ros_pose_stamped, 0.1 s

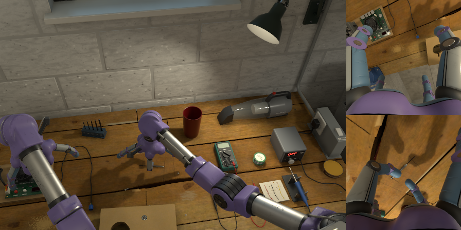R 781 -214 909, 4 -1 -100, 70 -71 3, 22, tips 0 -21 162, 146 0 157, 0 21 163, -146 0 157. L 827 197 1199, 16 -9 -98, -15 -99 6, 195, tips 0 110 179, 110 0 179, 0 -110 179, -110 0 179. Camera 82 291 2154, 50 -45 -74, -66 -75 1
right_pose: {position: {x: 0.7810, y: -0.2144, z: 0.9089}, orientation: {x: 0.926, y: 0.378, z: 0.018, w: 0.010}}
right_gripper: {position: 0.0220}
right_thumb: {thumb_x: 0.0000, thumb_y: -0.0209, thumb_z: 0.1624}
right_index: {index_x: 0.1457, index_y: -0.0003, index_z: 0.1574}
right_middle: {middle_x: -0.0002, middle_y: 0.0207, middle_z: 0.1627}
right_ring: {ring_x: -0.1464, ring_y: 0.0003, ring_z: 0.1571}
left_pose: {position: {x: 0.8266, y: 0.1965, z: 1.1990}, orientation: {x: 0.994, y: -0.070, z: 0.081, w: 0.038}}
left_gripper: {position: 0.1954}
left_thumb: {thumb_x: 0.0000, thumb_y: 0.1098, thumb_z: 0.1788}
left_index: {index_x: 0.1099, index_y: 0.0000, index_z: 0.1788}
left_middle: {middle_x: 0.0000, middle_y: -0.1098, middle_z: 0.1788}
left_ring: {ring_x: -0.1099, ring_y: 0.0000, ring_z: 0.1788}

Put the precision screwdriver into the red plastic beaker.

right_pose: {position: {x: 0.7810, y: -0.2135, z: 0.9085}, orientation: {x: 0.925, y: 0.378, z: 0.018, w: 0.011}}
right_gripper: {position: 0.0217}
right_thumb: {thumb_x: 0.0000, thumb_y: -0.0209, thumb_z: 0.1625}
right_index: {index_x: 0.1456, index_y: -0.0003, index_z: 0.1575}
right_middle: {middle_x: -0.0003, middle_y: 0.0210, middle_z: 0.1629}
right_ring: {ring_x: -0.1463, ring_y: 0.0003, ring_z: 0.1572}
